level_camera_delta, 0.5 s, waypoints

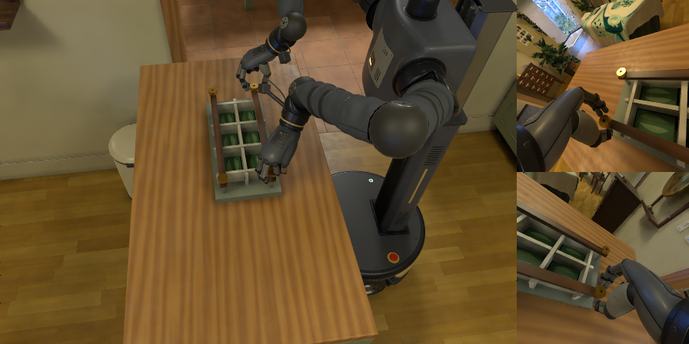R -13 840 982, 0 100 0, -100 0 7, 29, tips 14 24 124, 23 68 126, 6 68 125, -10 43 57, -22 42 51. L 31 838 653, 0 100 1, 59 -1 81, 29, tips 14 -23 124, 23 -67 125, 6 -68 125, -10 -42 57, -22 -41 51. Base. Camera 930, 0 79 61, 100 0 0

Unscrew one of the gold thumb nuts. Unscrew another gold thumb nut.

R500500499500617500505t501498500i500503500m501503500r500497508l500498507 L501500501499618500503t500501500i500498500m500498500r500502508l501502505 B500500500
